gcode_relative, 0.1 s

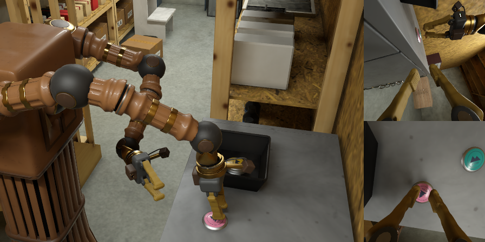R 662 -212 946, 20 -1 -98, -1 -100 0, 22. L 486 -146 908, 67 -74 0, 0 0 100, 24. Camera 730 -920 1665, -19 81 -55, 97 23 1

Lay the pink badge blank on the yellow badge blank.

T1 G91 G1 X0.6 Y0.0 Z0.0
